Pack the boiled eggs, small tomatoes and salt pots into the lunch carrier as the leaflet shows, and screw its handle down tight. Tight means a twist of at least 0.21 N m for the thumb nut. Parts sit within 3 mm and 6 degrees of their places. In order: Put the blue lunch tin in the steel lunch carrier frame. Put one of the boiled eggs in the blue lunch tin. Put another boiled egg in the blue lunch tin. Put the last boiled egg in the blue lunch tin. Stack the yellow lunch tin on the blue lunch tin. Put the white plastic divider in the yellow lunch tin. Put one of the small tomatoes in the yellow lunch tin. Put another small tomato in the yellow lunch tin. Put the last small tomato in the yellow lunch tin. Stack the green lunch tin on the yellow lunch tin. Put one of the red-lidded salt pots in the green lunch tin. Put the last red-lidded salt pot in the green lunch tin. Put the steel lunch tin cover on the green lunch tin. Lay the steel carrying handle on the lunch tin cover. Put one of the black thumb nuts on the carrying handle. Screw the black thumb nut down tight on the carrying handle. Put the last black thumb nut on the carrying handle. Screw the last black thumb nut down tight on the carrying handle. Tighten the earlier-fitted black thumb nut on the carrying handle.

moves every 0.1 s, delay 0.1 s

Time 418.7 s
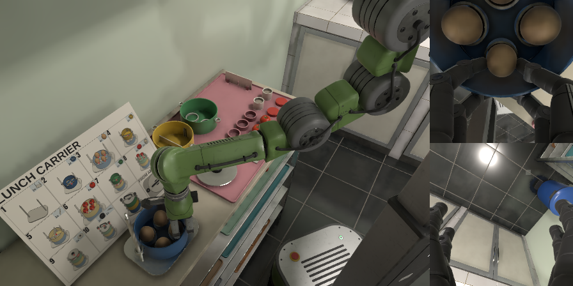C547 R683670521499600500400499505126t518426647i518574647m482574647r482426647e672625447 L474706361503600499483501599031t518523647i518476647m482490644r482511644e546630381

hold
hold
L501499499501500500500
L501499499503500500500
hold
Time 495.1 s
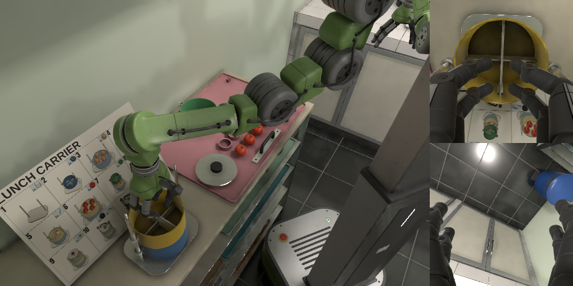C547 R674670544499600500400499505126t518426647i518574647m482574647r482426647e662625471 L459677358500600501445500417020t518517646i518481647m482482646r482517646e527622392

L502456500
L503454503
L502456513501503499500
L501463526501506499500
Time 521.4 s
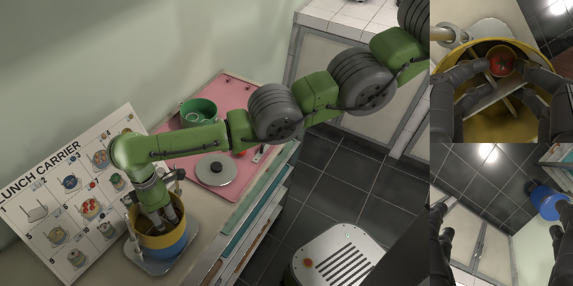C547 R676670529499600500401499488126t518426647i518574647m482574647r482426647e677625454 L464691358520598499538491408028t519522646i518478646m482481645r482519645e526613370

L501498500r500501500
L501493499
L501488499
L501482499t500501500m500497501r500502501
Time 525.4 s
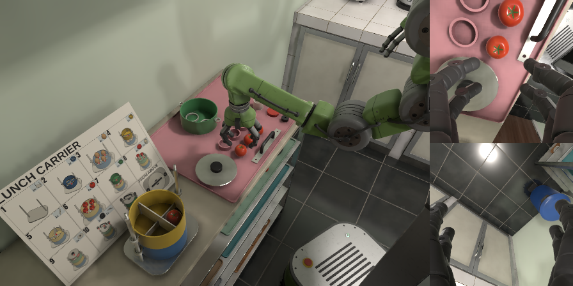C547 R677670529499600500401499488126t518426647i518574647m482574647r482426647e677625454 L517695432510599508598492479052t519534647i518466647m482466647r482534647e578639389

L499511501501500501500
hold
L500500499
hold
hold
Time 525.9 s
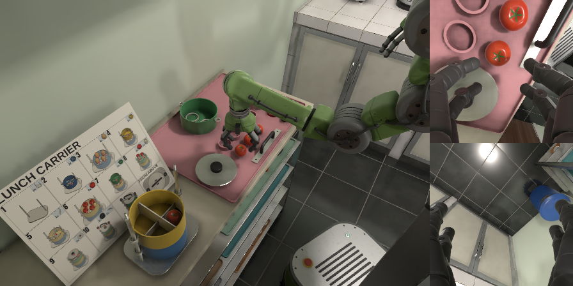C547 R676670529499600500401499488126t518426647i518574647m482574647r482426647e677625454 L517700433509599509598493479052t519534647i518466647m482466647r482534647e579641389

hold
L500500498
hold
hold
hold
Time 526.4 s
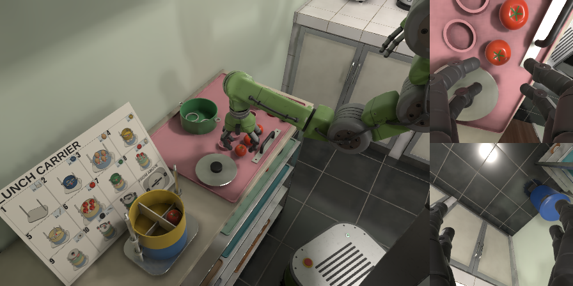C547 R676670529499600500401499488126t518426647i518574647m482574647r482426647e677625454 L517700433509599509598493479052t519534647i518466647m482466647r482534647e579641389

L500509501500499500500
L500518502
L500523501
L499522500
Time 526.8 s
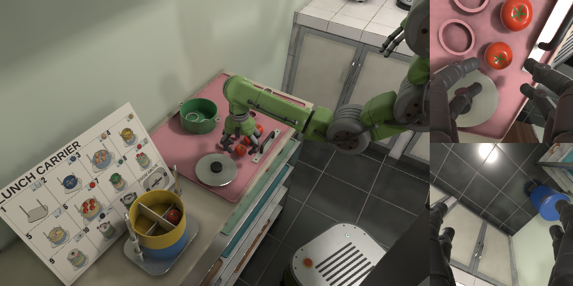C547 R676670529499600500401499488126t518426647i518574647m482574647r482426647e677625454 L517705433509599509598493480052t519534647i518466647m482466647r482534647e578642389

L500519499
L500512499500500501500
L501506499
hold
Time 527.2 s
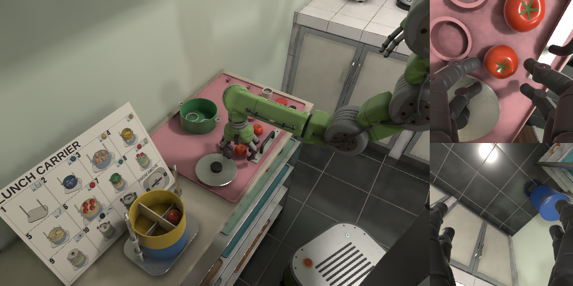C547 R676670529499600500401499488126t518426647i518574647m482574647r482426647e677625454 L517712433509599509598493480052t519534647i518466647m482467647r482534647e578643389

Lm500499500
L501500499
Lm500499500
L500500500
L499500500500500499500t500497500i500503500m500503500r500497500
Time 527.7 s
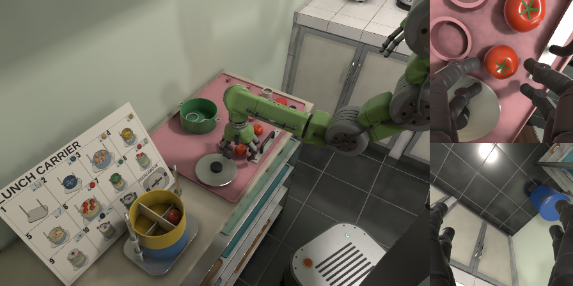C547 R676670529499600500401499488126t518426647i518574647m482574647r482426647e677625454 L517712433508599509598493480052t519534647i518466647m482466647r482534647e578643389

Lt500491500i500509500m500508500r500491500
Lt500487500i500512500m500512500r500487500
Lt500487500i500512500m500512500r500487500
Lt500500499i500500499m500512500r500487500
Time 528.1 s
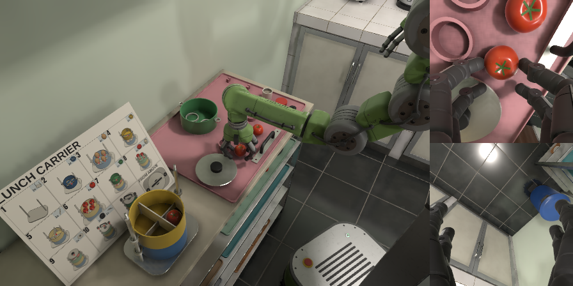C547 R676670529499600500401499488126t518426647i518574647m482574647r482426647e677625454 L516712434509599508598493480038t519527647i518472647m482475647r482525647e577643390

Lt500496498i500506498m500502499r500497498
Lt500490497i500514496m500507497r500492496
Lt500484496i500521494m500512495r500487494
Lt500483495i500524493m500515494r500485494
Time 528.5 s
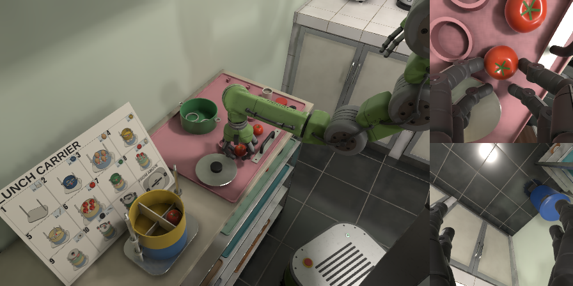C547 R676670529499600500401499488126t518426647i518574647m482574647r482426647e677625454 L516712434509599509598493480037t519526647i518473647m482483645r482515645e577643390

Lt500483495
Li500524492m500505498r500495498
Lr500497499
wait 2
L500497499
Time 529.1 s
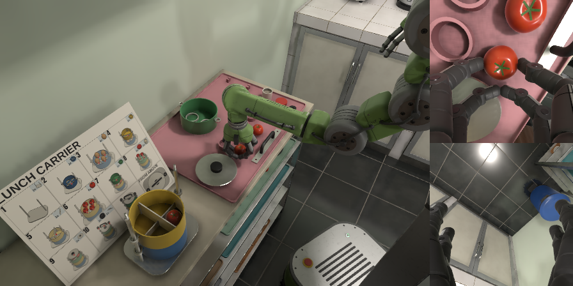C547 R676670529499600500401499488126t518426647i518574647m482574647r482426647e677625454 L516712434509599509598493480036t519525647i518473647m482493642r482506641e577643390

L500487499
L499477499
L500474500
L501479499
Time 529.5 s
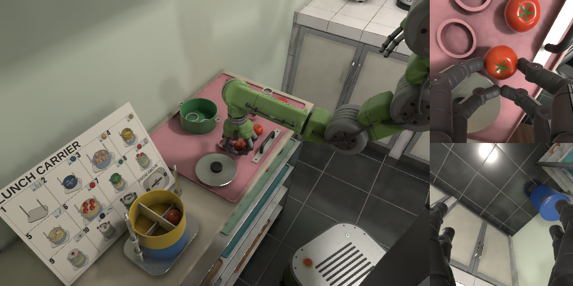C547 R676670529499600500401499488126t518426647i518574647m482574647r482426647e677625454 L516706433509599509598493480036t519525647i518473647m482493642r482506641e578642390

L501488499
hold
L500499500
hold
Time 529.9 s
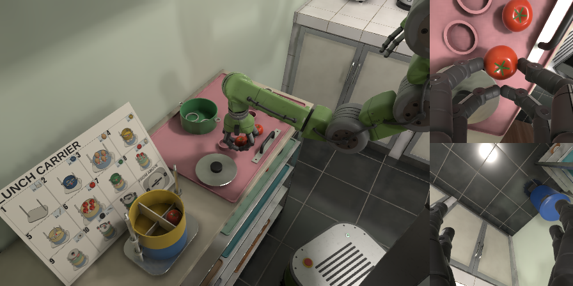C547 R676670529499600500401499488126t518426647i518574647m482574647r482426647e677625454 L516702433509599509598493480036t519525647i518473647m482493642r482506641e578641390

hold
hold
L494492496500507500500
L488484493500515500500
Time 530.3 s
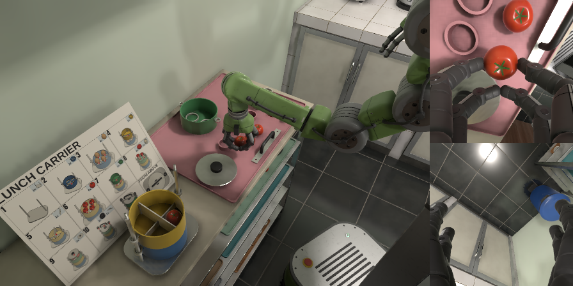C547 R676670529499600500401499488126t518426647i518574647m482574647r482426647e677625454 L516702434509599508598492480036t519525647i518473647m482493642r482506641e577641390

L484480492500519500500
L483481492500519500500
L483481492500519500500
L483481492500519500500
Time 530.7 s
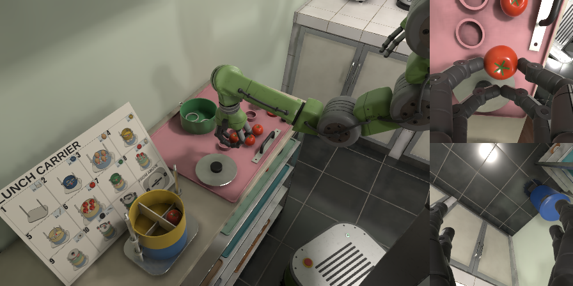C547 R676670529499600500401499488126t518426647i518574647m482574647r482426647e677625454 L509694430511599506589493455036t519525647i518473647m482493642r482506641e572638392

L484481492500519500500
L484481491500519500500
L484481492500519500500
L484482492499519500500
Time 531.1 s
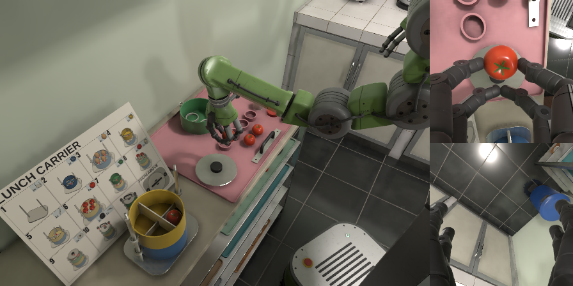C547 R676670529499600500401499488126t518426647i518574647m482574647r482426647e677625454 L502686427512599503573493432036t519525647i518473647m482493642r482506641e566632393

L484482492499519500500
L485481492500519500500
L484480492500519500500
L484481491500519500500
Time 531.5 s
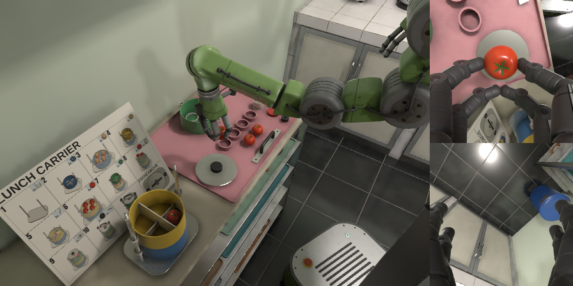C547 R676670529499600500401499488126t518426647i518574647m482574647r482426647e677625454 L496679424513599499552493415036t519525647i518473647m482493642r482506641e559626395

L484481492500520500500
L485481492500520500500
L485480492499519500500
L484480492499519500500
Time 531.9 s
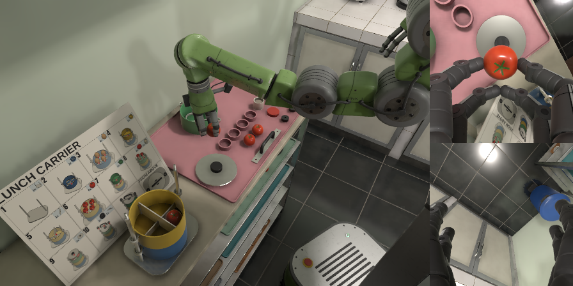C547 R676670529499600500401499488126t518426647i518574647m482574647r482426647e677625454 L489671421512599496526493404036t519525647i518473647m482493642r482506641e554619396

L484480492500519501500
L484480492500519501500
L485481491500519500500
L484481491500519500500
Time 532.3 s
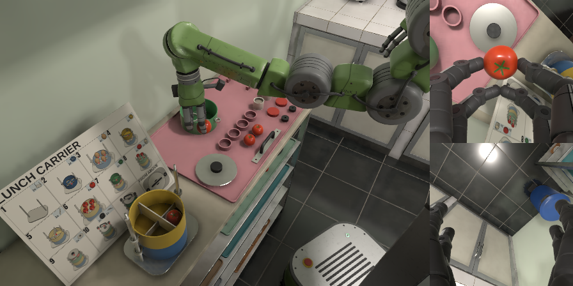C547 R676670529499600500401499488126t518426647i518574647m482574647r482426647e677625454 L482663417510599492499492400036t519525647i518473647m482493642r482506641e549612396

L485483490500519500500
L486484489500519501500
L487485488500519501500
L487486488500519500500
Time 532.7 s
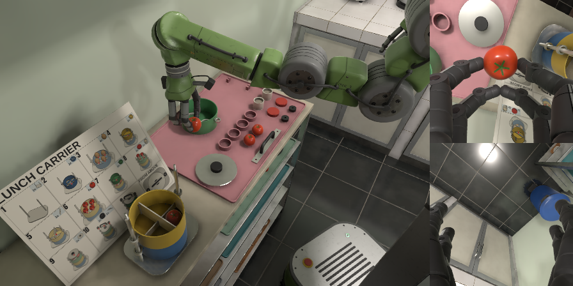C547 R676670529499600500401499488126t518426647i518574647m482574647r482426647e677625454 L475657413507599490471492404036t519525647i518473647m482493642r482506641e544605396

L488488487499519500500
L489490486499519500500
L490491486500519501500
L490491485500519501500
